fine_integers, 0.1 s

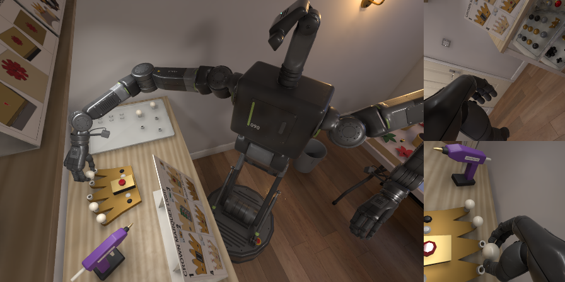R 479 -544 132, -1 1 -100, 93 37 0, 27, tips 15 25 124, 23 68 125, 6 67 125, -10 43 56, -22 42 51. L 114 433 162, 35 27 -89, -77 63 -11, 60, tips 15 -9 124, 21 -84 125, 4 -84 125, -12 -85 122, -27 -84 111. Base. Camera 632 90 896, -58 -31 -75, -53 85 5
47911,-54433,13247,-17616,-25891,-56,2704,1517,2506,12416,2349,6765,12495,617,6655,12541,-990,4288,5606,-2185,4183,5089,11361,43343,16234,-11804,24104,1263,6006,1535,-930,12436,2098,-8447,12544,413,-8424,12513,-1241,-8513,12160,-2662,-8356,11069,0,0,0

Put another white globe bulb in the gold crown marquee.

52340,-53584,11127,-16288,-26862,-6,1211,1539,4200,11939,2256,6152,12331,559,5682,12174,-1008,4274,5592,-2115,4101,5161,11392,43350,16224,-11812,24112,1246,6003,1545,-901,12437,2096,-8412,12555,409,-8404,12485,-1244,-8581,12159,-2751,-8684,10918,11,17,-3
